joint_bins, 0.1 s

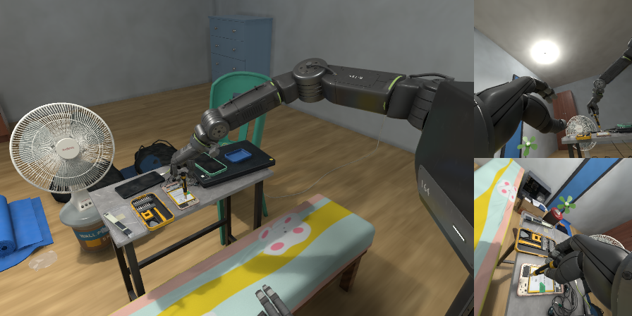R joints 92 44 -117 69 86 -30 18, 669 -296 102, 4 -5 -100, 97 25 3, 6, tips 12 30 104, 20 48 105, 6 50 105, -8 36 46, -19 35 42. L joints -9 42 -37 109 26 38 26, 398 83 110, 53 -82 -19, -42 -7 -90, 41, tips 12 -13 105, 20 -66 106, 5 -66 105, -8 -34 55, -18 -33 50. Torso joints 551. Camera 416 414 602, 11 -86 -50, -99 -12 0

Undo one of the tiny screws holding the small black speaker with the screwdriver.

116 125 150 111 155 109 70 0 128 128 128 128 127 128 128 128 128 128 128 128 128 128 128 128 128 128 128 128 128 128 129 128 128 128 128 128 128 128 128 128 128 128 128 128 128 128 128
